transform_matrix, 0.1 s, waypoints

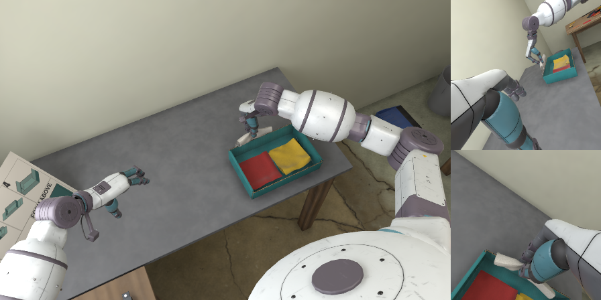R 740 -300 876, -23 2 -97, 97 -9 -23, 0, tips 22 48 154, 30 67 156, 6 63 154. L 681 190 973, 10 -24 -97, -37 89 -26, 111, tips 21 8 153, 30 -124 155, 6 -123 155. Base. Camera 112 144 2007, 46 -24 -85, -51 -86 -4
right matrix: 0.094 0.969 -0.231 0.740 0.996 -0.091 0.022 -0.300 0.001 -0.232 -0.973 0.876; gripper: 0.000; thumb: 0.022 0.048 0.154; index: 0.030 0.067 0.156; middle: 0.006 0.063 0.154
left matrix: -0.922 -0.374 0.103 0.681 -0.388 0.890 -0.240 0.190 -0.002 -0.261 -0.965 0.973; gripper: 0.111; thumb: 0.021 0.008 0.153; index: 0.030 -0.124 0.155; middle: 0.006 -0.123 0.155
base: 0.000 0.000 0.000

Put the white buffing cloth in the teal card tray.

right matrix: 0.096 0.977 -0.190 0.718 0.995 -0.094 0.020 -0.299 0.002 -0.191 -0.981 0.871; thumb: 0.023 0.061 0.150; index: 0.029 0.055 0.152; middle: 0.006 0.060 0.153
left matrix: -0.915 -0.389 0.106 0.682 -0.403 0.883 -0.239 0.190 0.000 -0.261 -0.965 0.973; thumb: 0.021 0.007 0.153; index: 0.030 -0.123 0.155
